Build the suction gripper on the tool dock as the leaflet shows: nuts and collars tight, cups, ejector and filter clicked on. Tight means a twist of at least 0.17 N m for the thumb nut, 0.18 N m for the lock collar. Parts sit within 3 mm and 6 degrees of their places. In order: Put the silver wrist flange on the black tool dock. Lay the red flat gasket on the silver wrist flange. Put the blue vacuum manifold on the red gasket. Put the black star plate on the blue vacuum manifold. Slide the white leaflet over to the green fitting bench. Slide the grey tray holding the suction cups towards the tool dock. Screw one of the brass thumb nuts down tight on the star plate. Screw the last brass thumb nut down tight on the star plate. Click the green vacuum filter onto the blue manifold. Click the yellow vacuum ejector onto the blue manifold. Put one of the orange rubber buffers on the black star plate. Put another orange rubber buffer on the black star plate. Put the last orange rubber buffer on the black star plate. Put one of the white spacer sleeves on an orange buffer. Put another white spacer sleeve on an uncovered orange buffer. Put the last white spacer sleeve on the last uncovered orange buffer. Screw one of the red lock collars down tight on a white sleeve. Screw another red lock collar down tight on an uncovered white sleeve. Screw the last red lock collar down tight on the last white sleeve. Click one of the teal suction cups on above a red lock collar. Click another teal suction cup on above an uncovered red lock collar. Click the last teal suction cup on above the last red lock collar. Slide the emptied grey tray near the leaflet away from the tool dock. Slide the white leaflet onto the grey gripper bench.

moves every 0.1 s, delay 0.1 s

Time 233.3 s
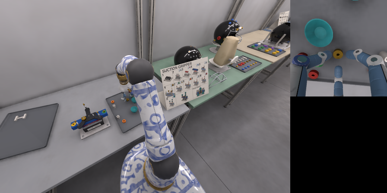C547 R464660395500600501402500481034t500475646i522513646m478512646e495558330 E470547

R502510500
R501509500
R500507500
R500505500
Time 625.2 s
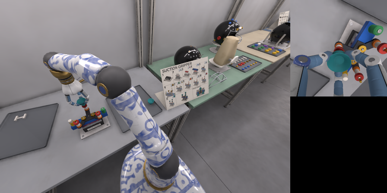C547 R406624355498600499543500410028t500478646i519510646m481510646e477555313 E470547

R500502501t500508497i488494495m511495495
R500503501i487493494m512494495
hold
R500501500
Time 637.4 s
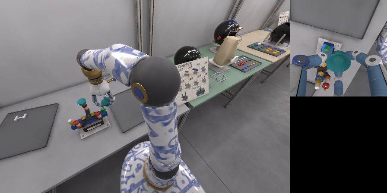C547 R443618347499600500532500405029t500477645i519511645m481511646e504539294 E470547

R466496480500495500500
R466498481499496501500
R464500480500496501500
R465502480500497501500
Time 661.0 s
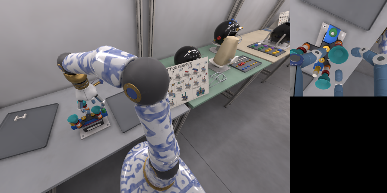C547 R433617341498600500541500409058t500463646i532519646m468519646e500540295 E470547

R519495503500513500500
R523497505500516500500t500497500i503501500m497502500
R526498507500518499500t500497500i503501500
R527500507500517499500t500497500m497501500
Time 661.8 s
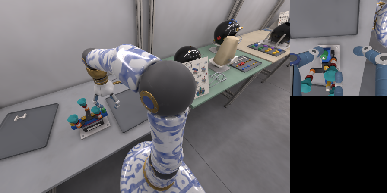C547 R455617346498600501492501400072t500456646i538522646m462522646e509537286 E470547

R527505508500517499500t500493500i506504500m494504500
R525506507500517500500t500497500i502501500m498502500
R524506506500517500500t500492500i507504500m493504500
R523506505500517500500t500498500i502501500m498501500
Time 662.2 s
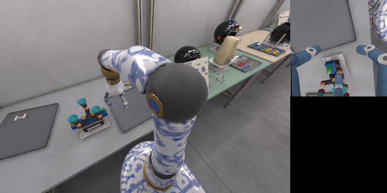C547 R465619349498600501470500405081t500451646i542524646m458525646e511537284 E470547

R521507504500517500500t500494500i506503500m494503500
R520508503500518499500t500498500i502501500m498501500
R519509502500518499500t500493500i507504500m493504500
R519511501500517500500t500498500i502501500m498501500
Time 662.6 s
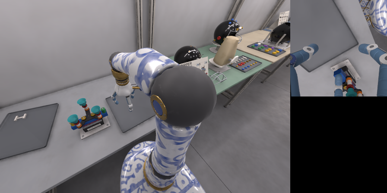C547 R474623351498600502445500416092t500446646i546527646m454527646e513536282 E470547

R520512501500517500500t500494500i506503500m494503500
R519513501501517500500t500498500i502501500m498501500
R517514501501517500500t500493500i506504500m494504500
R516516500500518500500t500499500i501501500m499501500
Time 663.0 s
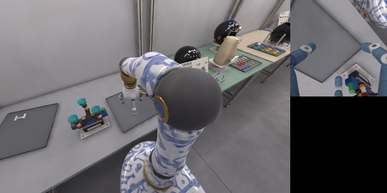C547 R483628351498600503426500433102t500441647i551530646m449529647e515536281 E470547

R516517500500517500500t500495500i505503500m495503500
R515518500500517500500t500499500i501500500m499500500
R514519499500517500500t500494500i506503500m494503500
R513521500500518500500t500499500i501500500m499501500
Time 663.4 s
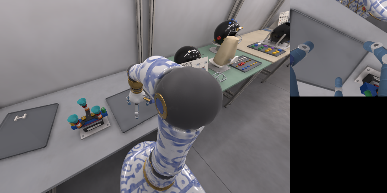C547 R490637351499600503409500458112t500436647i555532647m445532647e515536282 E470547

R512522501501518500500t500494500i505503500m495503500
R511523501501517501500t500491500i509505500m492505500
R509525501501517501500t500488501i513508500m487508500
R507526501500516500500t500488500i511506500m489506500
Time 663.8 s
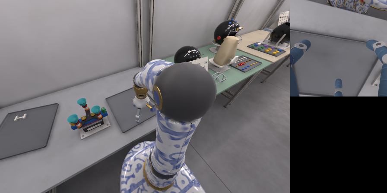C547 R495646351498600504402499481128t500428647i563536647m438536647e515536285 E470547

R505532501500513500500
R504537500501509501500t500496499
R502530499501505500500
R501519499
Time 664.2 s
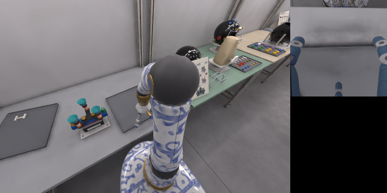C547 R497661351498600504400498498142t500418647i571541647m429541647e512538294 E470547

R500509500
R500503500
hold
hold
R497499505
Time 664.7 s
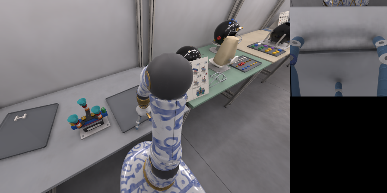C547 R497664351499600504400499499142t500418646i571541647m429541647e511539298 E470547

R494500511
R491501516
R489500519
R488500521i498501500
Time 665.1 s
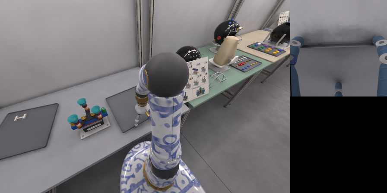C547 R495665355499600504400499499142t500418646i573540646m429541647e510540302 E470547

R487500521
R487500521500500501500i497501500
R487500522
R488500522i498501501
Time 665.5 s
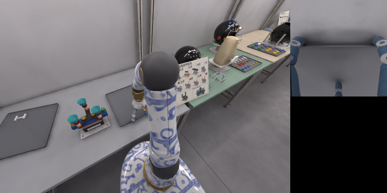C547 R489665364499600504400499499142t500417646i572541646m429541647e507543309 E470547

R488499521
R488500519e490507512
R488501520t500501501
R488500521
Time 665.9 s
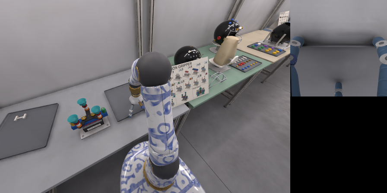C547 R484665373498600504400499499142t500417646i571541647m429541647e504546315 E470547

R489500521i499500500
R489499520t500501500
R489499520
R488499520
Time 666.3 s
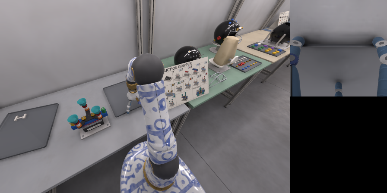C547 R479665382499600504400499499142t500418647i570541647m429541647e500550321 E470547

R488500520
R488500521i500499500
R488500521
R488500521
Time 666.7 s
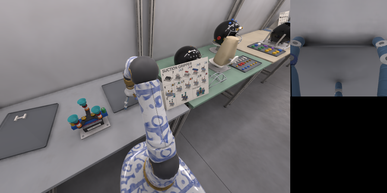C547 R474665391499600504400499499142t500418647i570541647m429541647e498555327 E470547

R489500519i500501500
R491500515
R494500511
R497500506
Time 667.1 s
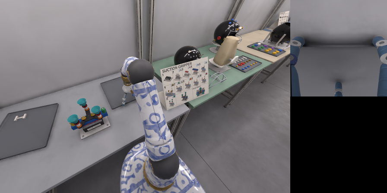C547 R469665399499600504400499499142t500418647i571541646m429541647e495560332 E470547

hold
hold
R500490499500499500500
R497480498500497500500
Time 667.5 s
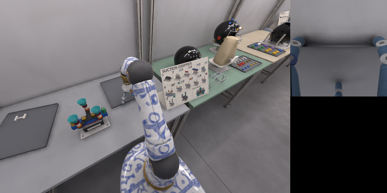C547 R468664401498600504400498499142t500418647i571541646m429541647e495560332 E470547

R484481499500493499500
R469488501500488498500
R460493502500486498500
R458495503500487499500
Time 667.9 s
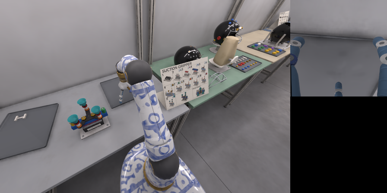C547 R461658401499600504401500488142t500418647i571541646m429541647e492561332 E470547

R458497504500487499500
R458500504500486499500
R458502504500486499500
R459503505500486499500
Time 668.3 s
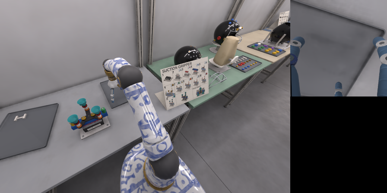C547 R443656402501600503405502468142t500418647i571541646m429541647e484569335 E470547

R461508505500487499500
R467514505500489499500
R481517504
R493515502
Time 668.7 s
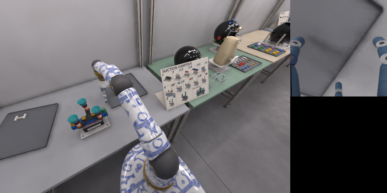C547 R426660405503600503413504450142t500418647i571541647m429541647e473584340 E470547

R499509501
hold
hold
R501499500500499500500
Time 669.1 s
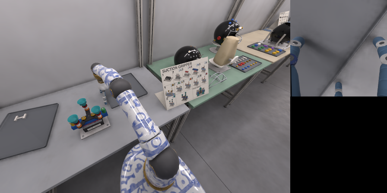C547 R424664405503600503414504449142t500418647i571541647m429541647e472587341 E470547

hold
hold
R505500503
R511501506
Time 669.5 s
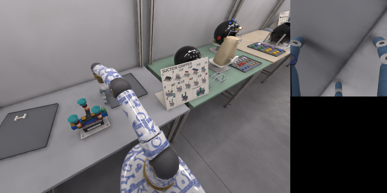C547 R425664405503600503414504449142t500418647i571541647m429541647e472587341 E470547

R515501509
R518500509
R520500510i500499500
R520499511m500499500
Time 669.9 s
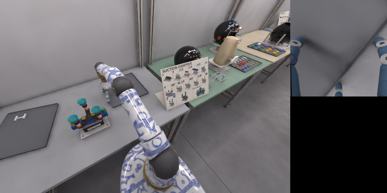C547 R431664408503600503414504448142t500418647i571542646m429542647e475586342 E470547

R519500511
R520500511
R520500511m500498500
R520500512
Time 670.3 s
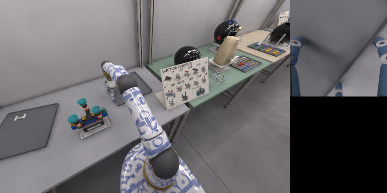C547 R439664413502600503414504448142t500418647i571541646m429542646e480585344 E470547

R520500512
R520500512
R521500511
R521500511m501498500
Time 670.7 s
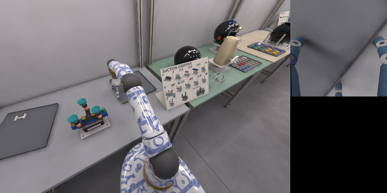C547 R448665418503600503414504448142t500418647i571541646m429541646e484585347 E470547

R520499511
R519498511
R514499508
R510500505m500499501
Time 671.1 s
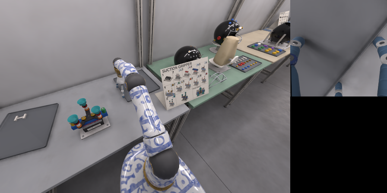C547 R457664424503600503414504448142t500418647i571541646m430540646e489587349 E470547

R504500502
R502500501m500499501
hold
hold
R499490499
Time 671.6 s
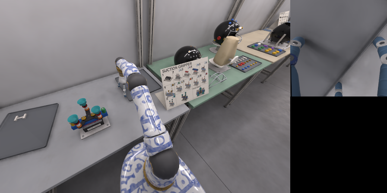C547 R459664425503600503414504448142t500418647i571541646m429541647e489587350 E470547

R498479497500501500500t500501500i499499500
R501468493500503499500t500505501i494496502m506497502
R506463490500506497500t500509503i488493504m512494504
R512465488500511495500t500501500i499499500m501500500
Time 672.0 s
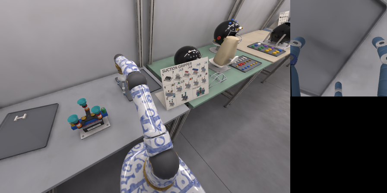C547 R459656423503600503413504450142t500420647i569540647m430540647e490583348 E470547

R516469487500514494500t500502499i499499499m502499498
R517474487501516493500m502499497
R517478487502516492500t500504499i497498499m506497498
R516481487502516492500t500509499i493496499m502499499
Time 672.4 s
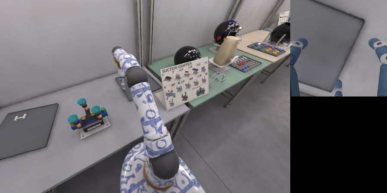C547 R467641417513599503405514471131t500425647i564537647m438536647e490571340 E470547

R516482487502516492500t500507500i495498500m503498500
R516483487502516491500t500509500i497498500m504498500
R515484488502515491500t500508500i497498500m507496500
R515484490503515491500t500507500i494497500m504498500
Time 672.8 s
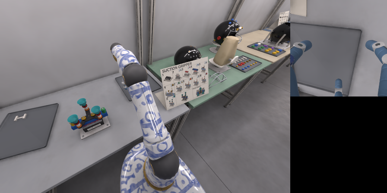C547 R473634412524597503403524493119t500433647i559534647m441534647e489567336 E470547

R514484492504515491500t500506500i491495500m504498500
R513486492504515491500t500505500i497498500m504497500
R513489492504514491500t500506500i497498500
R512489493505514491500i497498500m504497500
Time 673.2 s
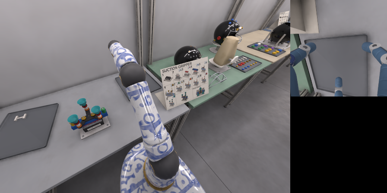C547 R480627408537593501408536516104t500442647i552530647m447531647e487564333 E470547

R511488494505514490500t500501500i494497500m504498500
R510489495505513490500t500504500i497498500m505498500
R511489494506513490500t500502500i496498500m505498500
R511489493506513490500t500506500i496498500m504498500
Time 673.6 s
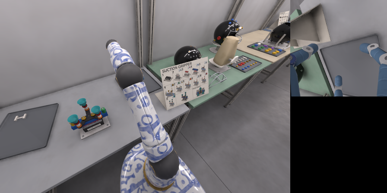C547 R485622405550587499420546538094t500446647i548528647m451528647e485564331 E470547

R511489494507513490500t500502500i494497500m504497500
R512490496507512490500t500502500i496498500m504497500
R514490496508512490500t500504500i496498500m504497500
R516490495508512490500i496497500m504498500
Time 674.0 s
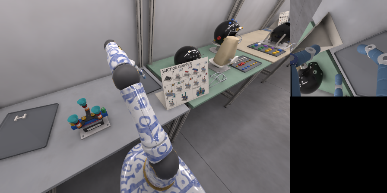C547 R491617402561579497436552557084t500450647i543525647m456525647e482563329 E470547

R518490495508511490500t500505500i496497500m504498500
R524491492508511490500t500505500i496497500m504498500e496495491
R531492490508510490500t500505500i495497500m504498500
R536496491505506493500t500501500i499499500m501499500
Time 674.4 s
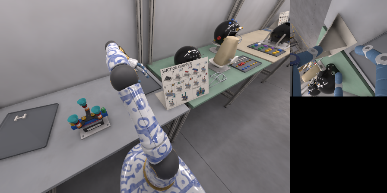C547 R499613399571570495455551573074t500456647i539522647m461523647e481562327 E470547

R539500494502502497500t500506499i491495498m508495499
R542504499t500501500i498499500m502499500
R543506504t500505499i494497499m506497499
R542507510t500499500i502502500m499501500
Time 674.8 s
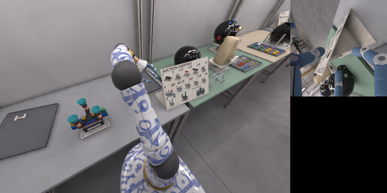C547 R516612397575565494463550578062t500461646i533519646m466519646e486557323 E470547

R539507512
R529505511
R518502508
R508500505
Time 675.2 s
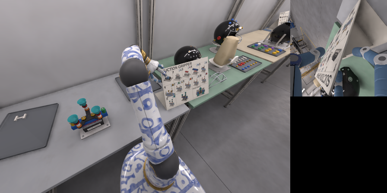C547 R533615401575565494463550578064t500460646i534520646m465520646e491557326 E470547

hold
hold
hold
hold
Rt500502500i498499500m502499500
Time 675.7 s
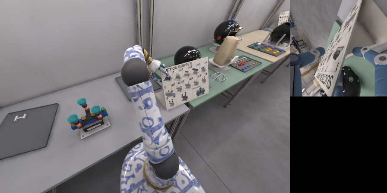C547 R535615402575565494463550578064t500460646i535520646m465520646e491557327 E470547

Rt500504500i496498500m504498500
hold
Rt500504500i497498500m504498500
Rt500504500i497497500m504498500
Rt500504500i497498500m503498500
Rt500504500i497498500m503498500
